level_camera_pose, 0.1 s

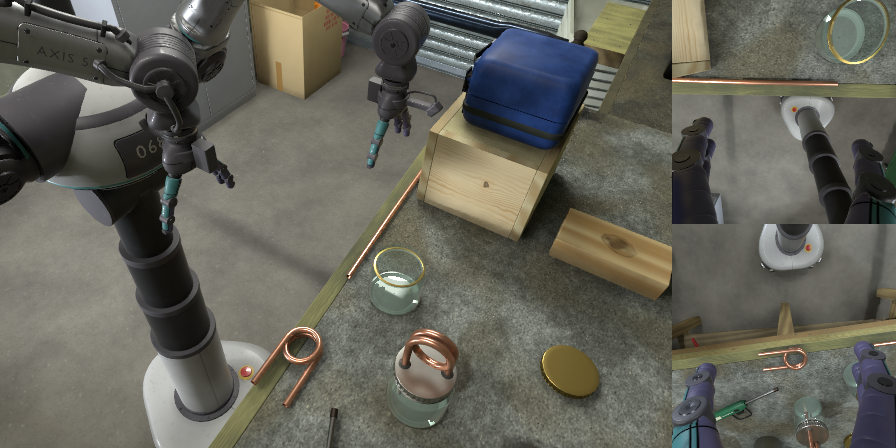R -158 402 420, 0 100 0, 54 0 84, 83, tips 0 -50 96, 8 49 97, -8 49 97. L 88 437 587, 0 100 0, -55 0 -84, 83, tips 0 50 96, 8 -49 97, -8 -49 97. Camera 652, 2 72 69, 100 -2 0
R460601355500600500554500584083t500500500i500500500m500500500 L522609397500600500445500416083t500500500i500500500m500500500

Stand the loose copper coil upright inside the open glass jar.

R461606355 L522614397
